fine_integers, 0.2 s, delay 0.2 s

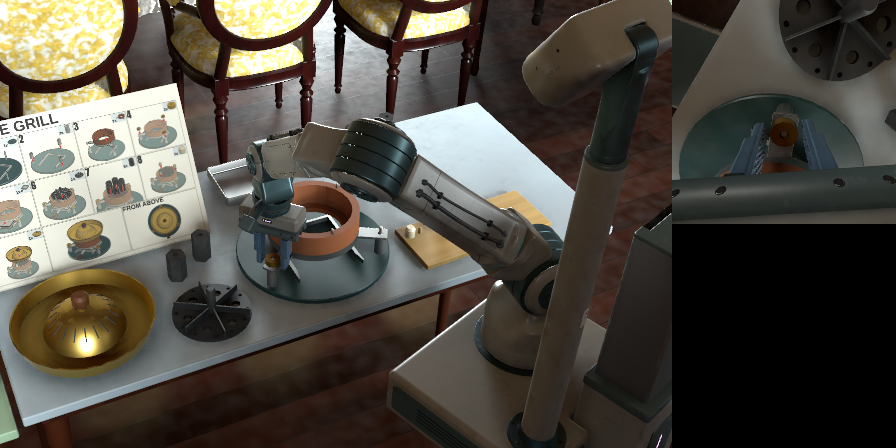R 498 171 75, 1 0 -100, 91 42 0, 36. Base. Camera -508 1067 1259, 53 -56 -63, -71 -71 3
49812,17126,7467,16853,26412,2,3626,0,0,0

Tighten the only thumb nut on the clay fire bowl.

49831,17159,7485,4277,31122,-20,3626,-4,1,1
